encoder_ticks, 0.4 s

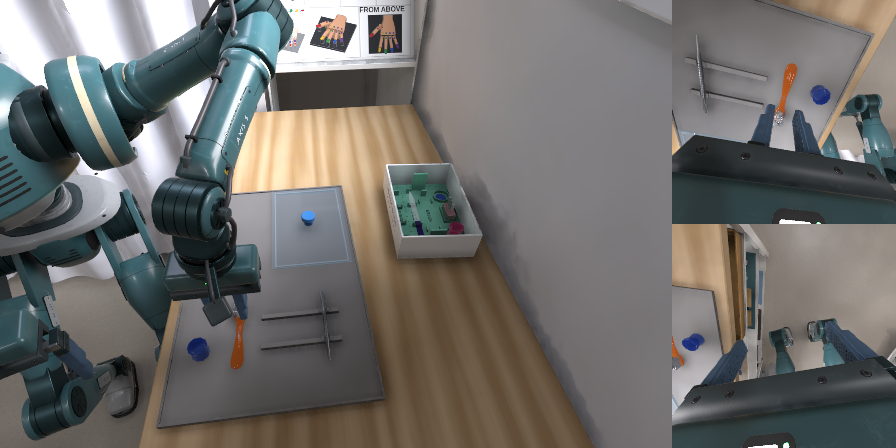R joints 88 5 -78 89 -92 102 -96, 413 54 92, 0 0 -100, 0 -100 0, 110. L joints -37 127 31 113 114 -69 19, 411 304 83, 0 0 -100, -34 -94 0, 26. Torso joints 269. Base. Camera 737 307 565, -62 33 -72, 46 89 1
3054,2104,1160,3059,1003,3206,951,110,1629,3497,2403,3329,3342,1257,2269,26,269,0,0,2048

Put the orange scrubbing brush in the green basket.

3054,2104,1160,3059,1003,3206,952,110,1574,3501,2384,3335,3300,1320,2286,26,269,0,0,2048
